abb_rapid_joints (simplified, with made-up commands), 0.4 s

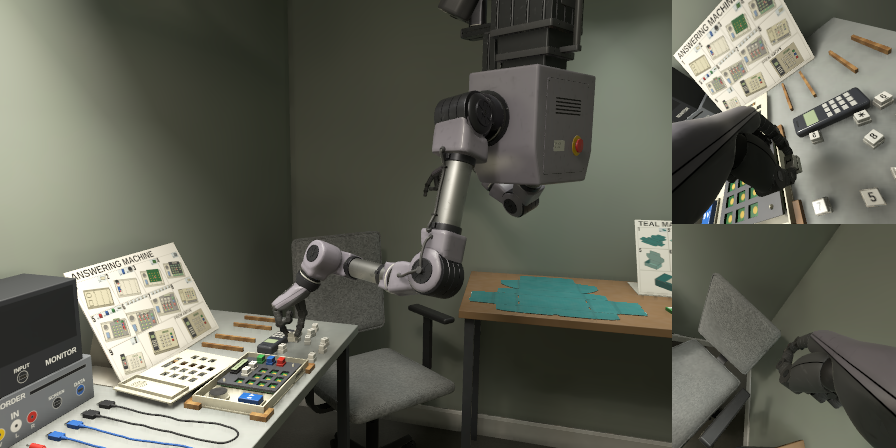R joints 34 28 98 28 -94 4, 592 -425 369, 0 0 -100, 100 0 0, 0, tips 33 78 94, 26 110 121, 5 40 64, -11 37 59, -27 36 54. L joints -9 18 99 -5 -68 47, 406 430 77, -8 -4 -100, -76 -65 9, 5, tips 14 -32 124, 22 -61 125, 5 -43 67, -12 -41 59, -27 -38 54. Torso joints 730. Base. Camera -631 1177 543, 75 -65 -14, -66 -75 -1
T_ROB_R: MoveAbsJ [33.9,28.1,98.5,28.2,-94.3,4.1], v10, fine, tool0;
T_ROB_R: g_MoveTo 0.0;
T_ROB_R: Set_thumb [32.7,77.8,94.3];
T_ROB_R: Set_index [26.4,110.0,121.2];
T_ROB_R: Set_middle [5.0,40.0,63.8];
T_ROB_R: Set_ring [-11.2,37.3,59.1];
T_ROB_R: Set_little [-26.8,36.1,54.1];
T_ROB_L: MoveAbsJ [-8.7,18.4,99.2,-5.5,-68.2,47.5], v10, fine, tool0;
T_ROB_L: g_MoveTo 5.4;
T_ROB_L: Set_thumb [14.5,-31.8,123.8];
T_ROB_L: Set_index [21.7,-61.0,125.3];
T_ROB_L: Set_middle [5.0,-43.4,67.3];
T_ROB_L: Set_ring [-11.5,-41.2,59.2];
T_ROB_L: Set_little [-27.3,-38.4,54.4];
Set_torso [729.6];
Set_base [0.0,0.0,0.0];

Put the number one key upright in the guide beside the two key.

T_ROB_R: Set_thumb [32.6,77.8,94.3];
T_ROB_R: Set_index [26.7,110.0,121.2];
T_ROB_R: Set_middle [5.0,40.0,63.7];
T_ROB_R: Set_ring [-11.0,37.4,59.0];
T_ROB_R: Set_little [-26.6,36.2,54.0];
T_ROB_L: MoveAbsJ [-6.6,20.3,95.5,-8.5,-75.0,63.8], v100, fine, tool0;
T_ROB_L: g_MoveTo 0.0;
T_ROB_L: Set_thumb [15.7,-37.5,122.4];
T_ROB_L: Set_index [21.7,-56.2,123.8];
T_ROB_L: Set_middle [5.0,-43.4,67.2];
T_ROB_L: Set_ring [-11.4,-40.7,59.8];
T_ROB_L: Set_little [-27.1,-38.0,54.7];
Set_base [0.0,-0.1,0.0];
